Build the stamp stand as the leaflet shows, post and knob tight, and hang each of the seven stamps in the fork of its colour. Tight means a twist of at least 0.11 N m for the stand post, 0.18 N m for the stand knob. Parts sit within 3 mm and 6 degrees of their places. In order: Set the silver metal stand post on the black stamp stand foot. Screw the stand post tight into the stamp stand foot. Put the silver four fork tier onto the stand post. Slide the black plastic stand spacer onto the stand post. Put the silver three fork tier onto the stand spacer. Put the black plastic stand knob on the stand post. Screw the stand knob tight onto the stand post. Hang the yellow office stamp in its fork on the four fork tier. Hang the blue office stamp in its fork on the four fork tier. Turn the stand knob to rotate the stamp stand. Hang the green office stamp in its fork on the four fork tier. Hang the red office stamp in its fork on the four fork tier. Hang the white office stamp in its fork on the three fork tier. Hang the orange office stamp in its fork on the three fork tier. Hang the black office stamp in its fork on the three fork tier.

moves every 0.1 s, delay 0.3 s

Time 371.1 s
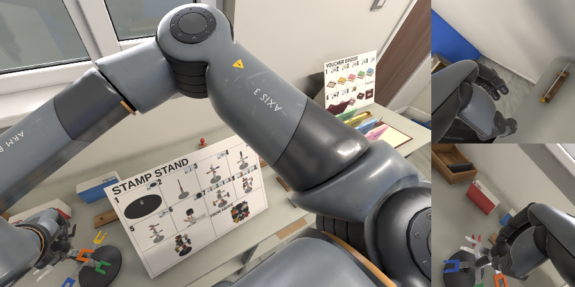C546 R415607276500600499435500576019t516527623i525562624m506564624r486543556e493523312 L360591245500600501493499600042t516482623i526424624m506424624r487460567e380525190

hold
hold
hold
R501502500
hold
R500501500
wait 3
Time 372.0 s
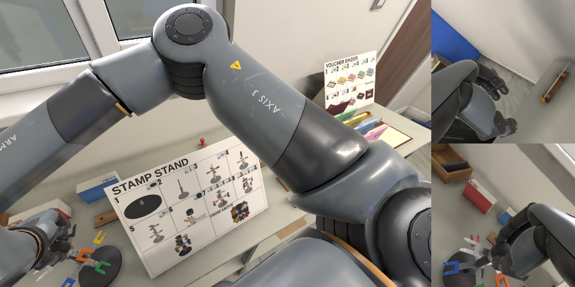C546 R415606276499600500438500579019t516527623i525562624m506564624r486543556e492523311 L361591245500600501493499600042t516482623i526424624m506424624r487460567e380525190

hold
hold
hold
R501500500
R501499500t509533487i499486495m500483493
R500499500
R500498500
hold
R500497500
R500496500
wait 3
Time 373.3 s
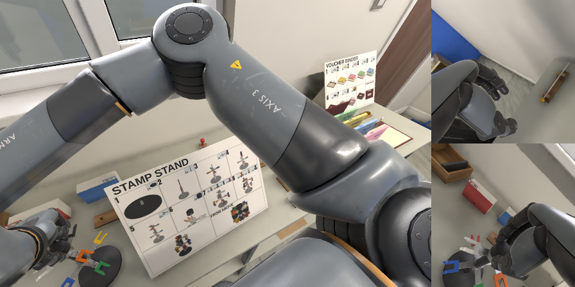C546 R415606275500600500438500579019t517527623i525562625m506563624r486543556e492523311 L361591245500600501493499600042t516482623i526424624m506424624r487460567e380525190

hold
hold
Rt503532487i499484494
hold
hold
